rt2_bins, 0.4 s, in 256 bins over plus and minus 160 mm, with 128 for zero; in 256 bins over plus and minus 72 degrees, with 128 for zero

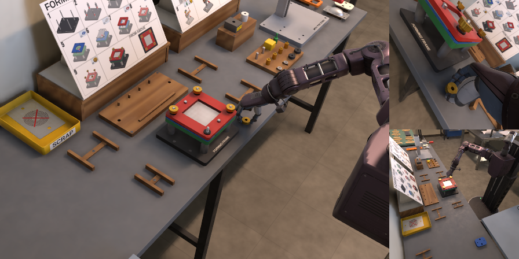R 503 -244 15, 0 -1 -100, 93 36 -1, 21, tips 13 24 104, 20 58 105, 5 57 105, -8 34 54, -18 33 48. Base. Camera 83 892 1080, 34 -64 -69, -82 -56 11

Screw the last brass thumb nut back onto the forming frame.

0 129 129 180 128 128 128 236 128 129 128 128 125 128 128 126 128 128 128 126 128 128 126 128 128 128
